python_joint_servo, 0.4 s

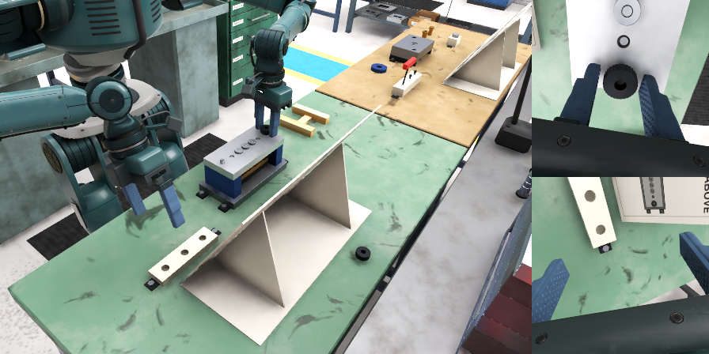R joints 73 61 -85 127 -121 80 -21, 423 -223 146, 35 0 -94, 94 -1 35, 104. L joints 65 48 -79 121 -108 92 -27, 370 167 111, 0 0 -100, -99 15 0, 38. Torso joints 480. Base. Camera 858 -526 644, -44 64 -63, 80 60 5
right.servo_j([1.282, 1.057, -1.481, 2.217, -2.113, 1.392, -0.361])
right.gripper.move(0.104)
left.servo_j([1.131, 0.830, -1.370, 2.106, -1.890, 1.609, -0.476])
left.gripper.move(0.038)
torso.move(0.480)
base.move(0.000, 0.000, 0.000)

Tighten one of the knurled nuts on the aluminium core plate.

left.servo_j([1.054, 0.817, -1.279, 2.105, -1.919, 1.662, 0.402])
